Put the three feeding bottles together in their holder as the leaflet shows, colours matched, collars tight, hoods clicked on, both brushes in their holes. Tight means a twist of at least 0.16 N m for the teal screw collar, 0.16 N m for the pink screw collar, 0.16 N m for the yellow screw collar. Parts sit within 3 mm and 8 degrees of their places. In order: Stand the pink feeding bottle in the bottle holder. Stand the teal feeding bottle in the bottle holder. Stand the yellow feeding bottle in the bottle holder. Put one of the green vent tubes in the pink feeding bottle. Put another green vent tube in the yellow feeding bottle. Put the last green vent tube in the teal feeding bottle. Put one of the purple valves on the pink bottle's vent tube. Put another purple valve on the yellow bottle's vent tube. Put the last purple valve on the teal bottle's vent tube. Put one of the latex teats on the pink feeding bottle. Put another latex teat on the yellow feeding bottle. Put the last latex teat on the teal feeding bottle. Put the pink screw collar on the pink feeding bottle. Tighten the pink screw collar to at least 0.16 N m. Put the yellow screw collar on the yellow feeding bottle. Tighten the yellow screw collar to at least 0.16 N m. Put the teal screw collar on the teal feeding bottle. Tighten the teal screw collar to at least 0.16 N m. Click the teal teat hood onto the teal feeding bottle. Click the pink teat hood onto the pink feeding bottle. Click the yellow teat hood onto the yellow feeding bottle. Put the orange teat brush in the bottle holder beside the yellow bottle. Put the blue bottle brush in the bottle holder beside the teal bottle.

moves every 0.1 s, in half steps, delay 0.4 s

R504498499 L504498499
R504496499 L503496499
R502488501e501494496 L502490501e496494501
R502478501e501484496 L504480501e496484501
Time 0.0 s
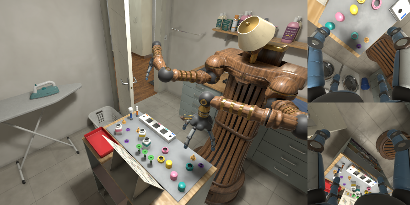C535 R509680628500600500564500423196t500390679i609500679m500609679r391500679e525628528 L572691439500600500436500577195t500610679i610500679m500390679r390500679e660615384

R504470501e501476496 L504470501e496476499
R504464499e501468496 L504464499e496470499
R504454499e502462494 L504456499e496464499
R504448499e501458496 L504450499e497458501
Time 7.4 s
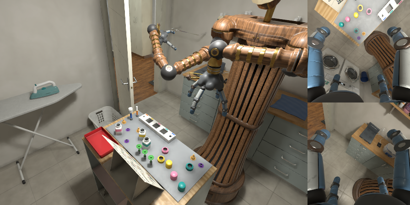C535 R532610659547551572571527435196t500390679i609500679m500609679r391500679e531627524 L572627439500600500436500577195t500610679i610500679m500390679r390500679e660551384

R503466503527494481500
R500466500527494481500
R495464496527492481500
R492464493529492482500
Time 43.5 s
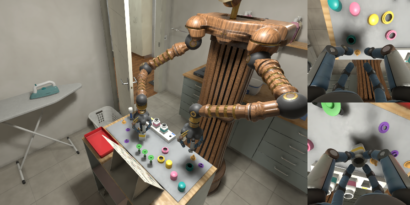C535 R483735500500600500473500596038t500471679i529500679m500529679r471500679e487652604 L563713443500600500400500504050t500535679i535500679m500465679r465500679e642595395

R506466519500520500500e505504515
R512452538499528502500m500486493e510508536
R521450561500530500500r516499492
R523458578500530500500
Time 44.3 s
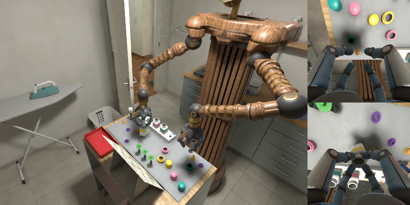C535 R486725510499600499495501600034t500473677i528499678m500527678r473500678e490653618 L563713443500600500400500505050t500535679i535500679m500465679r465500679e642595394

R529490591503530499500e551510576
R524494579503530499500e547510564
R520508556503530499500e533506544
R512518532503524499500e509492522
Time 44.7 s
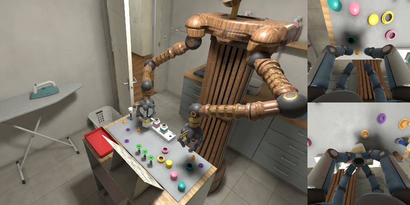C535 R490721527499600499515502599034t500473677i528499678m500527678r473500678e497655632 L563713443500600500400500504050t500535679i535500679m500465679r465500679e642595395

R504516512e489482507
R501508503501502498500e484484498
R503502499
hold
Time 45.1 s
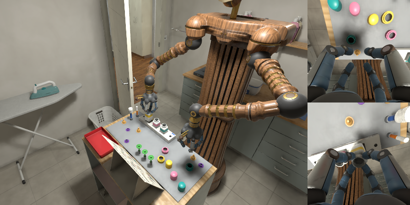C535 R495720544499600499537502593034t500473677i528499678m500527678r473500678e508657648 L563713443500600500400500504050t500535679i535500679m500465679r465500679e642596395

hold
hold
hold
hold
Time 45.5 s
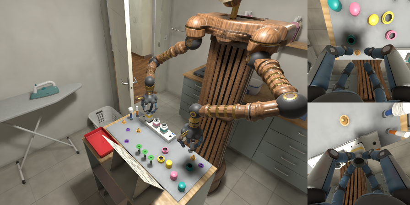C535 R495723545500600499542501591034t500473677i528499678m500527678r473500678e507654649 L562713443500600500400500505050t500535679i535500679m500465679r465500679e642596395

R504500501500502500500m499487494r517498492
R505502504502504501500
R505504504
R504508501
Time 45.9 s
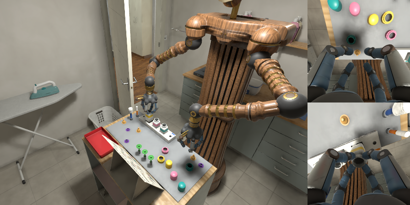C535 R495723545500600499542501591034t500473677i528499678m500527678r473500678e507654649 L563713443500600500400500505050t500535679i535500679m500465679r465500679e642596395

R504510501
R502508501
R502508501
R503508499
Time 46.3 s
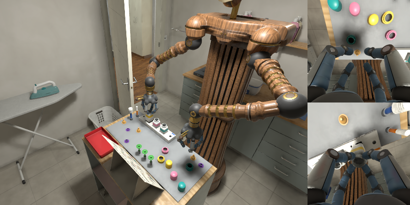C535 R496724546500600500544500590034t500473677i528500678m500527678r472500678e507655649 L562713443500600500400500505050t500535679i535500679m500465679r465500679e642596395

R502510501
R502510501
R504510501
R504510501
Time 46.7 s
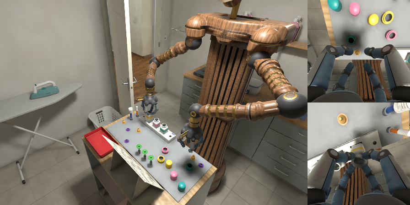C535 R496727545500600500544500590034t500473677i528500678m500527678r472500678e508655649 L562713443500600500400500504050t500535679i535500679m500465679r465500679e642596395

R502508501
R502508501
R502508501
R502508501
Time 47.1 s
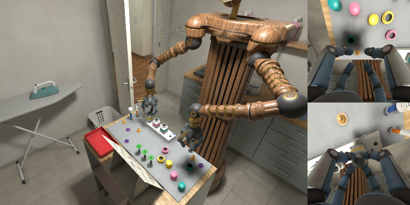C535 R496729546500600500544500590034t500473677i528500678m500527678r472500678e508656649 L562713443500600500400500504050t500535679i535500679m500465679r465500679e642596395

R502510501
R502510501
R502498501
hold
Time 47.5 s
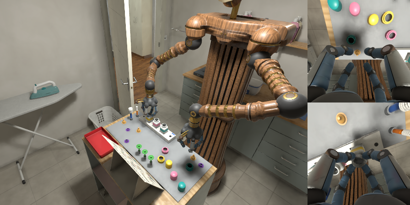C535 R496732545500600500544500590034t500473677i528500678m500527678r472500678e508656649 L562713443500600500400500505050t500535679i535500679m500465679r465500679e642596395

hold
Rm501487494
hold
R504498501
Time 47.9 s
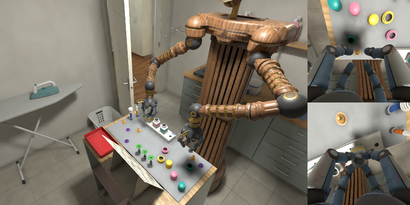C535 R496732545500600500544500590034t500473677i528500678m500526678r472500678e508656649 L563713443500600500400500505050t500535679i535500679m500465679r465500679e642596395

Rt500507497i487500494m500490496r513499494
Rt500502499i495500498m500497499r504500498
Rt500499500i501500500m500501500r499500500
Rt500499500m500501500r498500500
R502494501t500498500i502500500m500502500r498500500
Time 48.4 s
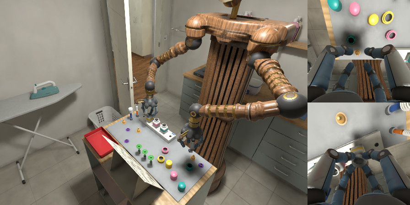C535 R496732545500600500544500590034t500473678i528499678m500527678r473500678e508656649 L562713443500600500400500505050t500535679i535500679m500465679r465500679e642596395

R503472497498496499500t500498500i502500500m500502500r498500500
R503450486498492499500t500497500i504500500m500503500r497500500
R499448455500490500500m500504500r496500500
R495460421502490501500t500497500i503501500m500504500e450504416
R494476404502490501500e450510399
R494490400500490500500e455508396
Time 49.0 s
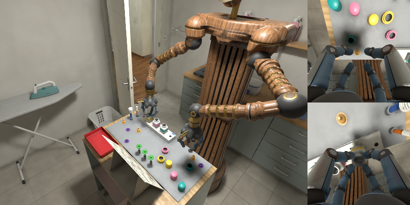C535 R496728545500600499542501591040t500470678i530499679m500529678r470500679e506654648 L562713443500600500400500505050t500535679i535500679m500465679r465500679e642596395

R496496401500490500500t500499501i501500500m500501501r499500500e460504398
R497496403497490501500t500499501m500501501e467498399
R499496404497490501500e472496401
R497498403497490501500e477494400
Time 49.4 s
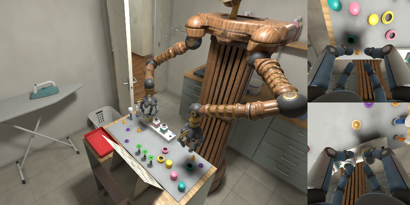C535 R494721527500600500534500594047t500467678i534500679m500533678r466500679e495655629 L562713443500600500400500505050t500535679i535500679m500465679r465500679e642596395

R495502402497490501500e481492400
R493506402497490501500e485488401
R493510402497490501500e489486400
R494512404497490503500e495486402
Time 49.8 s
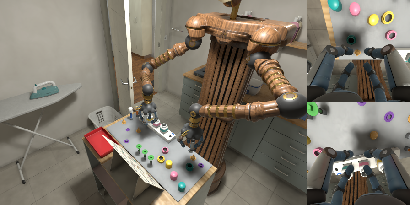C535 R493720505501600501527499596050t500465679i534500679m500534679r466500679e489654606 L563713443500600500400500505050t500535679i535500679m500465679r465500679e642595395

R496514407497490503500e501486404
R494516406497490501500e507486405
R492518406497490501500
R492520410497490503500
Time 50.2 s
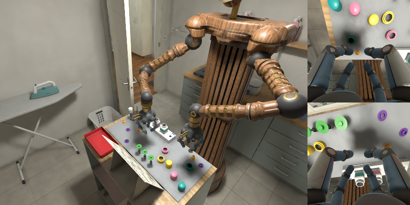C535 R492722483501600501519499598050t500465679i534500679m500535679r465500679e486651584 L563713443500600500400500505050t500535679i535500679m500465679r465500679e642595395

R493518425497490503500
R493512442497490503500
R496506471
R498500495496498501500
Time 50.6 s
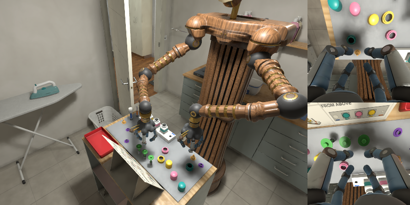C535 R491726464501600502513498599050t500465679i534500679m500535679r465500679e488648568 L563713443500600500400500505050t500535679i535500679m500465679r465500679e642595395

hold
hold
hold
hold
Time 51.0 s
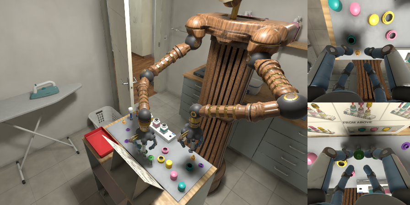C535 R490729450500600501506499600050t500465679i534500679m500535679r465500679e491645554 L563713442500600500400500505050t500535679i535500679m500465679r465500679e642595394

R501500503
R501500504
hold
hold
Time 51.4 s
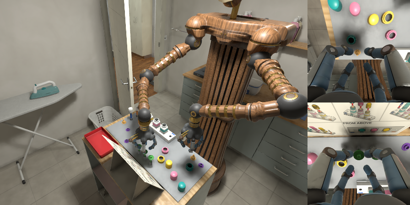C535 R490729451500600500506500600050t500465679i534500679m500535679r465500679e491646555 L563713443500600500400500505050t500535679i535500679m500465679r465500679e642595395

hold
R501520503
R501540503
R502542501
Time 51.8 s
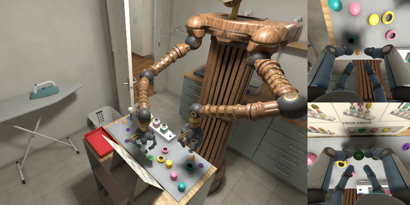C535 R490729451500600500506500600050t500465679i534500679m500535679r465500679e490646555 L563713442500600500400500504050t500535679i535500679m500465679r465500679e642595394

R499532502
R499516502499500502500
R501504503
hold
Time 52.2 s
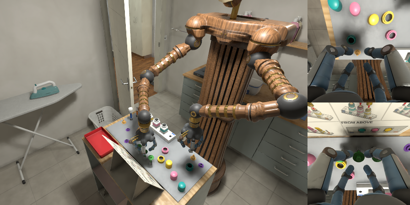C535 R490735451500600500506500600050t500465679i534500679m500535679r465500679e492648554 L563713443500600500400500505050t500535679i535500679m500465679r465500679e642595394

hold
hold
hold
Rt500505500i495500500m500494500r505500500
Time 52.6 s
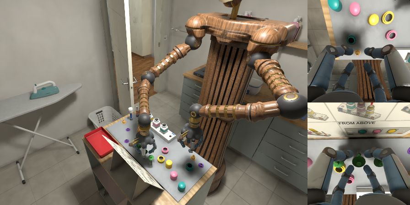C535 R489739451500600500506500600050t500465679i534500679m500535679r465500679e493649554 L563713443500600500400500505050t500535679i535500679m500465679r465500679e642595394

Ri490500500r510500500
Rt500505500i495500500m500494500r504500500
Rt500505500i495500500m500494500r505500500
Rt500501499i498500499m500498499r502500499
Rt500503498i493500497m500494497r507500497
R501482503t500503498i493500497m500493496r507500497
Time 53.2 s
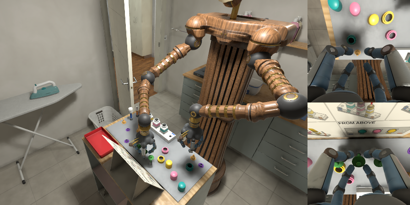C535 R490739451500600500506500600042t500469679i531500679m500531679r469500679e493649554 L563713443500600500400500505050t500535679i535500679m500465679r465500679e642595394

R502454501m500494497
R505432515
R511424540e479488535
R516426561e478496554
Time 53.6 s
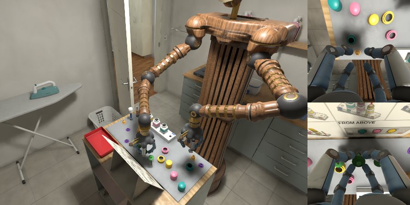C535 R490738451500600500506500600038t500471679i528500679m500528679r472500679e493649554 L563713443500600500400500505050t500535679i535500679m500465679r465500679e642595394

R520432575
R521438584
R522442587
R524448587
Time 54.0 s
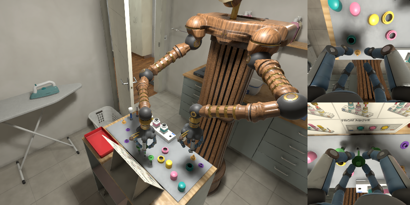C535 R491726454499600500506501600037t500471679i528499679m500527679r472500679e489646559 L563713442500600500400500505050t500535679i535500679m500465679r465500679e642595394

R525456590
R527466595
R530478600e487482578
R530486600e488476581
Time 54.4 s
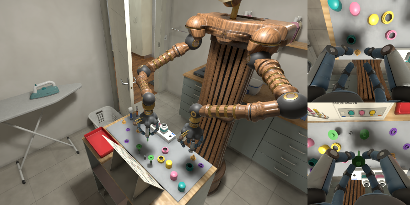C535 R495711472499600499506502600037t500471679i528499679m500527679r472500679e484645577 L563713443500600500400500505050t500535679i535500679m500465679r465500679e642595395

R529492602
R529498602
R529502602
R530512598
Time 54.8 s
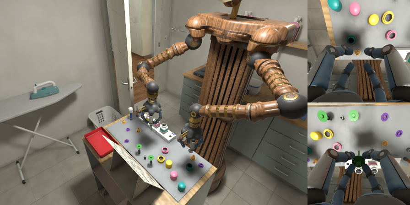C535 R501704492499600499506502600037t500471679i528499679m500527679r472500679e481644595 L563713443500600500400500504050t500535679i535500679m500465679r465500679e642595394

R528528593m500496498r506499497e533514584
R522554570
R511580534
R503586510
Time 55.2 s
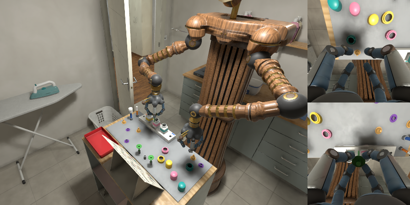C535 R507703514499600499506501600037t500471679i528499679m500527679r472500679e483643616 L563713443500600500400500505050t500535679i535500679m500465679r465500679e642595395

R503572499e516526497
R503546499e513522498
R504524501
R503510503
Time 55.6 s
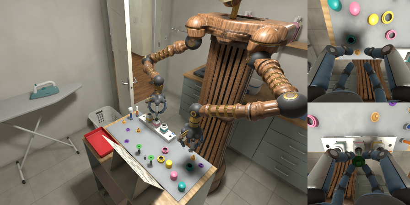C535 R511715529499600499506501600037t500471679i528499679m500528678r472499678e490646631 L563713443500600500400500504050t500535679i535500679m500465679r465500679e642595395

hold
hold
hold
hold
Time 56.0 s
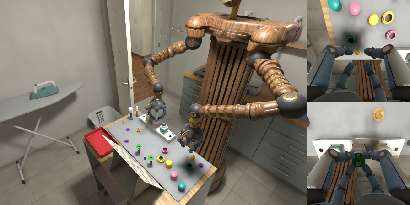C535 R511727529500600500506500600037t500471679i528499679m500528678r472499678e493651631 L562713443500600500400500505050t500535679i535500679m500465679r465500679e642595394

hold
hold
R504498499
hold
hold
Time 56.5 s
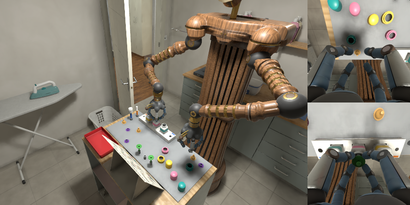C535 R511727529500600500506500600037t500471679i528499679m500528678r472499678e493651632 L562713443500600500400500505050t500535679i535500679m500465679r465500679e642596395

R502498501
hold
R500498500
R498500499
R499502502
R501506503
R502508501
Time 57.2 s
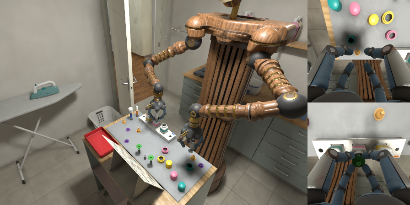C535 R511727529500600500506500600037t500471679i528499679m500528678r472499678e493651631 L563713443500600500400500504050t500535679i535500679m500465679r465500679e642596395

R502508501
R502508501
R502508501t500504498i493500497m500497499r505500498
R502506501
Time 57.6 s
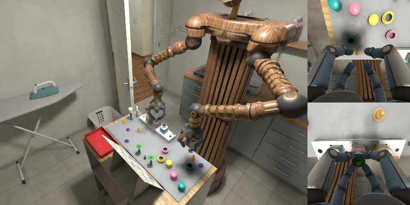C535 R511728529500600500506500600037t500471679i528499679m500528678r472499678e493651631 L563713443500600500400500504050t500535679i535500679m500465679r465500679e642596395

R502506501
R502506501
R502498501
hold
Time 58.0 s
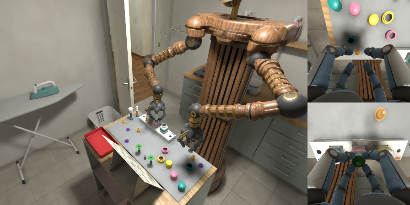C535 R511730529500600500506500600037t500472678i528499679m500528679r472500678e494651631 L563713443500600500400500505050t500535679i535500679m500465679r465500679e642596395

hold
hold
hold
hold
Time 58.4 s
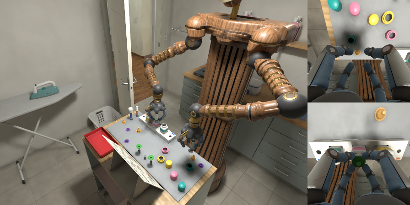C535 R511730528500600500506500600037t500472678i527500679m500528679r472500678e494651631 L563713443500600500400500505050t500535679i535500679m500465679r465500679e642596395

Rt500503499i493501497m500496498
R502498501501500498500t500501499i497500498m500498499r503500499
Rt500499500i500499500m500501500r499500500
Ri501500500
R502494501t500498500i502500500m500502500r498500500
R500470500t500498500i502500500m500502500r498500500
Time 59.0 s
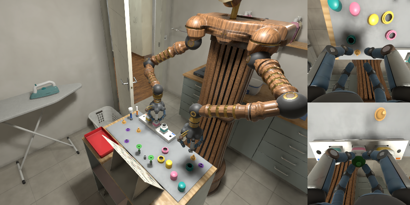C535 R511730528500600500506500600037t500472678i527500679m500528679r472500678e494651631 L563713443500600500400500505050t500535679i535500679m500465679r465500679e642596395

R496448492t500497500i503500500m500504500r497500500
R482452462t500497500i505500500m500504500r496500500
R466470428e473500427
R459486413t500498500m500502500e475504412
